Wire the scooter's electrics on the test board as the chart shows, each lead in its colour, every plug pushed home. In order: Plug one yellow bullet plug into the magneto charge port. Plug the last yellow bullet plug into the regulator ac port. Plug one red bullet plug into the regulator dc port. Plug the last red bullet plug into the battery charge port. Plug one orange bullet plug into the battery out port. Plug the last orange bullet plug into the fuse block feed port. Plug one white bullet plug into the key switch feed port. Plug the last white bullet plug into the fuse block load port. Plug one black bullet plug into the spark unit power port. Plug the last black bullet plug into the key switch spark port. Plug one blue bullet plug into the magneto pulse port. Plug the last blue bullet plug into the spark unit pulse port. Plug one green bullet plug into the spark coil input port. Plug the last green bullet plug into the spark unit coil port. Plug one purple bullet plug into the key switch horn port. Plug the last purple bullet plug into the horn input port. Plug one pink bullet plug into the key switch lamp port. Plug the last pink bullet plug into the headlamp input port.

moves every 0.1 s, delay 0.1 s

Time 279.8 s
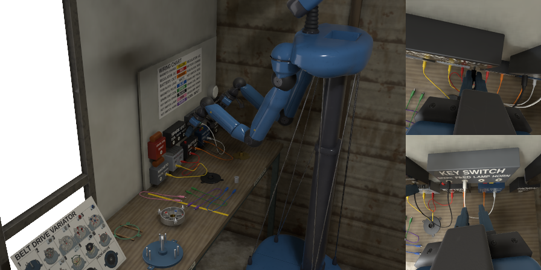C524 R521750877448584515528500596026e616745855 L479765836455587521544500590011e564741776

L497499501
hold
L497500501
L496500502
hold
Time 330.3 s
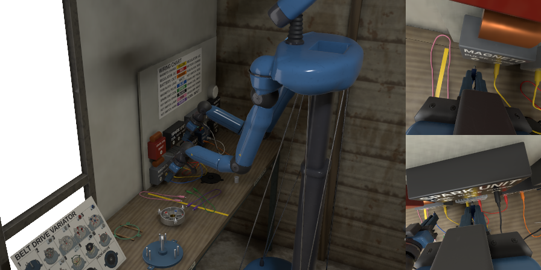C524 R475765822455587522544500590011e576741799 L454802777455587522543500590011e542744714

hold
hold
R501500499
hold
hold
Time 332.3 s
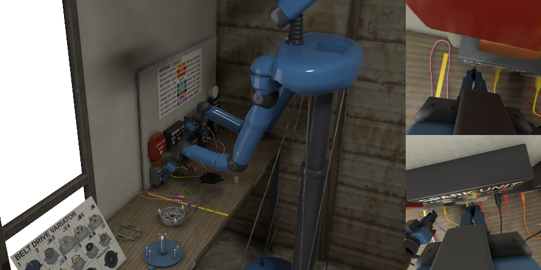C524 R475765822455586522544500590011e576741799 L451802778456587522543500590011e540743716

L497500502
L497499502
L496499502
hold
L500500500500500500500
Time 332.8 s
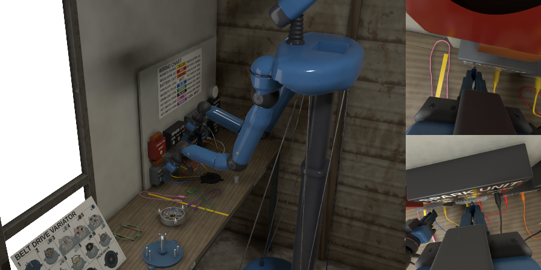C524 R475765822455586522544500590011e576741799 L451802778456587521543500590011e539743716

hold
hold
hold
hold
hold
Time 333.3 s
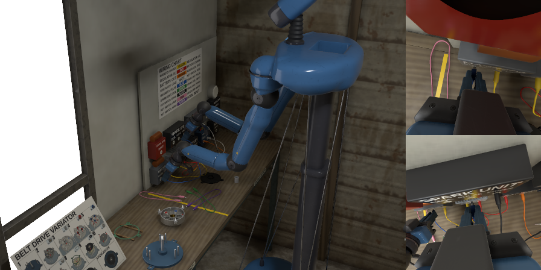C524 R475765822455586522544500590011e576741799 L451802778456587521543500590011e539743716

hold
L499500501501500501500
L498500501
L497500501
L496500502
L496500502500500500500
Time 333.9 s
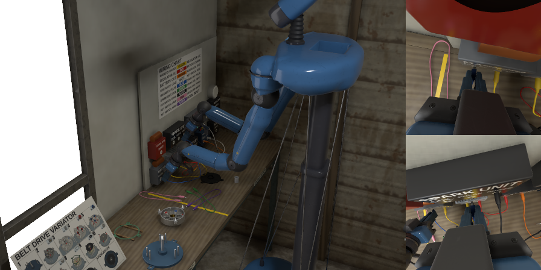C524 R475765822455586522544500590011e576741799 L451802778456587522543499590011e539743716

L495499503
L494499503
L494499503
L494499503
L493500504
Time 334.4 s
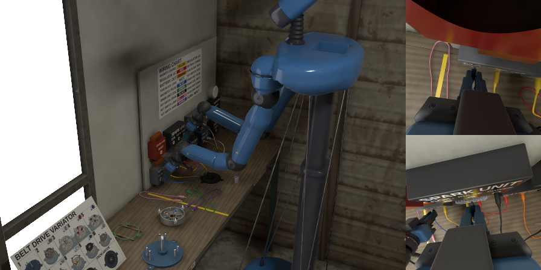C524 R475765822455586522544500590011e576741799 L450802778457588521543499590011e538742717

L492500504
L492499504
L493499504
L493499504
hold
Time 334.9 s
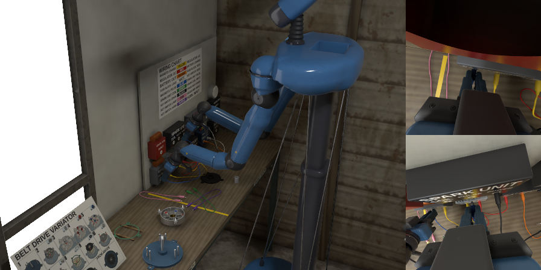C524 R475765822455586522544500590011e576741799 L449802778457588521543499590011e537742717

hold
hold
L495499503
L496499502
L498499501
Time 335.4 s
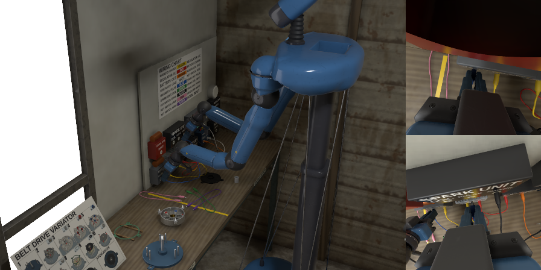C524 R475765822455586522544500590011e576741799 L449802778457588521543499590011e537742717

L499499501
L500499500
L501499499
hold
hold
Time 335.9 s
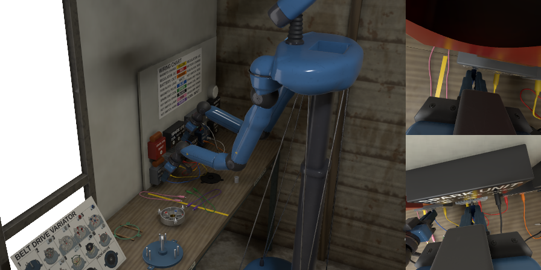C524 R475766822455587522544500590011e576741799 L449802778456587522543499590011e538743716

hold
hold
hold
L502499499
hold
hold
L501499500
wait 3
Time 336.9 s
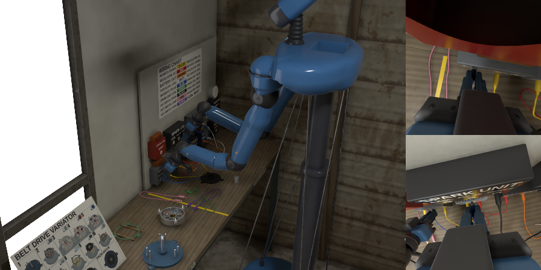C524 R475766822455587522544500590011e576741799 L449802778456587522543499590011e538742717

L500499500
hold
hold
hold
L500500500500500500515
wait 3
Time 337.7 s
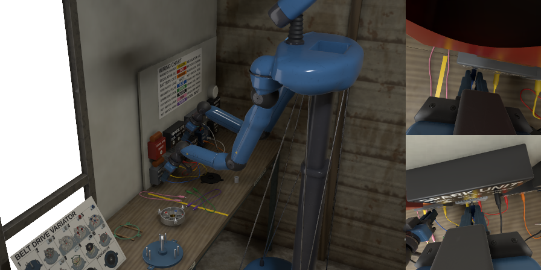C524 R475765822455586522544500590011e576741799 L449802778456587522543499590026e538742717

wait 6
L501499500
hold
L501500500
hold
hold
hold
R499499500
R498499501
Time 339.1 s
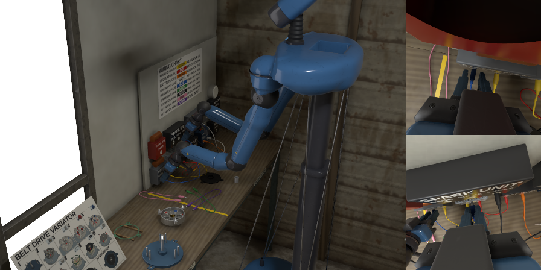C524 R475765822455586522544500590011e576741799 L450802778456587522543499590026e538742717

R498499501
R498499501
R498499501
R498499501
R499499501
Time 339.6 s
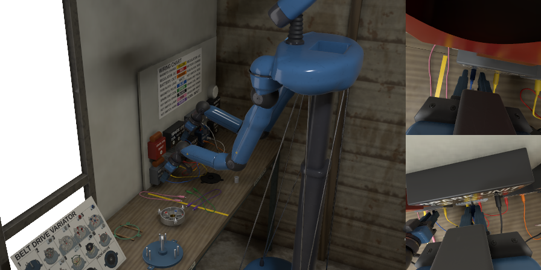C524 R474765823455587522544500590011e575741799 L450802778456587522543499590026e538742717

R499500501
R499500501
R498499501
hold
R498499501
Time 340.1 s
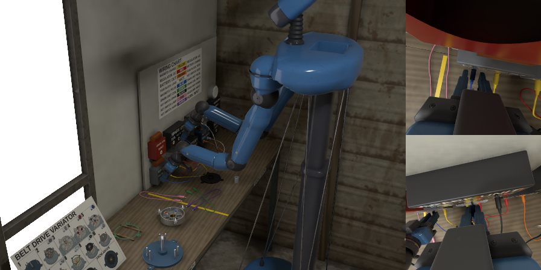C524 R473765823455587522544500590011e574740800 L450802778456587522543499590026e538743717

hold
R498499501
R498499501
R497499501
R497499502
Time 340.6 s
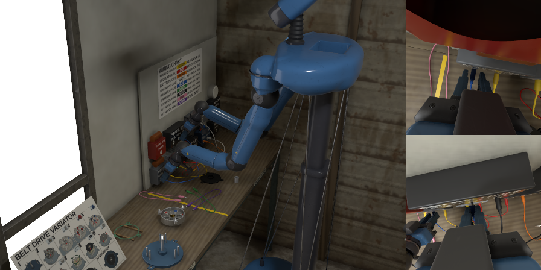C524 R472765824455587522544500590011e573740800 L450802778456587522543499590026e538742717

R496499502
R496499502
R500500500500500500500
R500500500500500501500
hold
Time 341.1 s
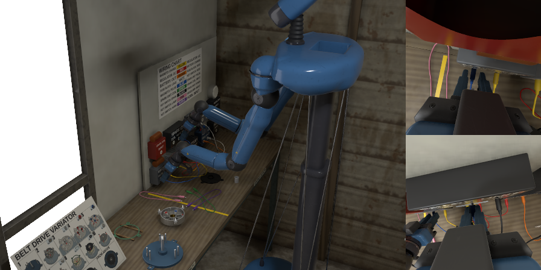C524 R472765824455587521544500590011e573740800 L450802778456587522543499590026e538742717

hold
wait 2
R499499500
hold
R498499501
R497499501
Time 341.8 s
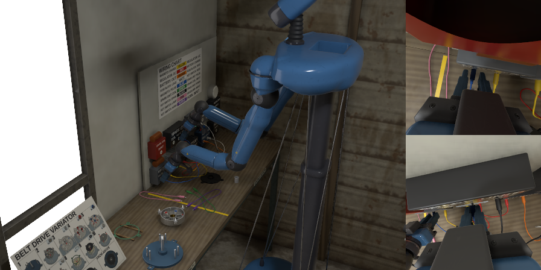C524 R472765824455587521544500590011e573740800 L450802778456587522543499590026e538742717

R496499502501500501500
hold
R495499502
R494499503
R494499503
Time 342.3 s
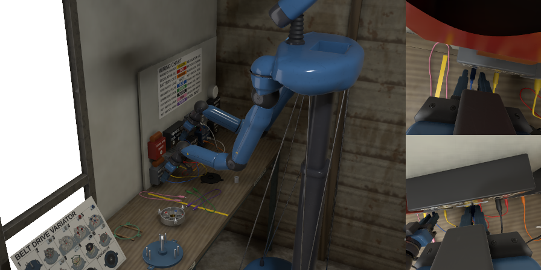C524 R472765824456587522544500590011e572740800 L450802778456587522543499590026e538742717

R494499503
R493499503
R492499504
R492499504
R493499503
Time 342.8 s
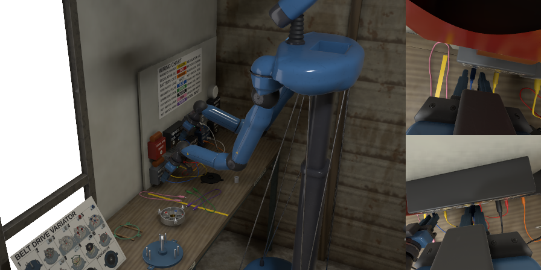C524 R471765824456587522544500590011e571739800 L450802778456587522543499590026e538742717

R494499503
hold
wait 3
R496499502
R497499501
R498499500
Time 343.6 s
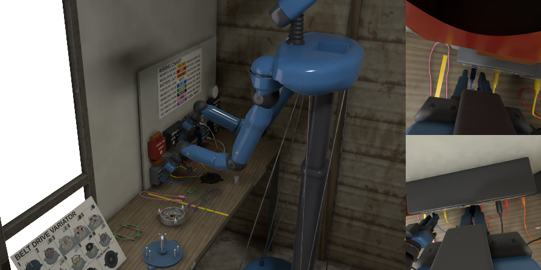C524 R471765824456587522544500590011e572739800 L450802778456587522543499590026e538742717

R500499500
R501499499
hold
hold
hold
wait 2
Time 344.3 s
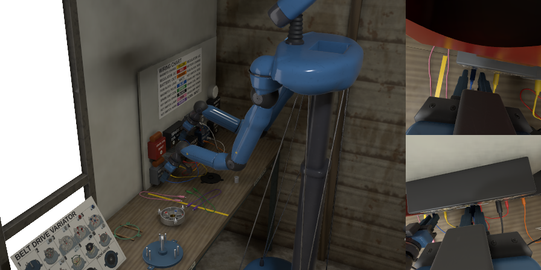C524 R471765824455586522544500590011e573740800 L449802779456587522543499590026e538742717

hold
hold
R502499499
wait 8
R501499499
hold
hold
hold
R501499500500500500515
hold
hold
hold
hold
hold
hold
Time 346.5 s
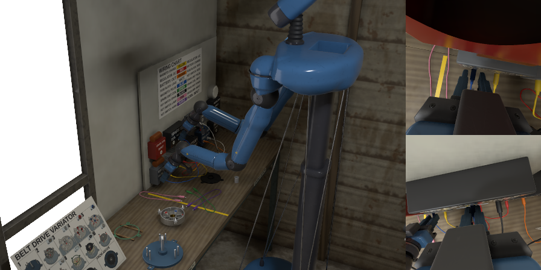C524 R471765824455586522544500590017e573740800 L450802778456587522543499590026e538742717

hold
hold
hold
R503497498 L503494499
R506493497 L506488497
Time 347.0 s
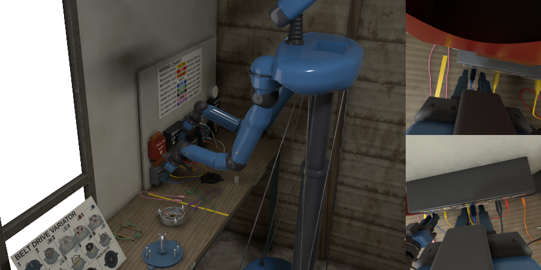C524 R472765824455586522544500590026e573740800 L450801778456587522543499590026e539743716

R508489496 L512485494
R510487495 L518483492500501500500
R512486495 L524486492500505500500
R513486496 L528490492500509500500
R514487498500499500500 L528494493500511500500
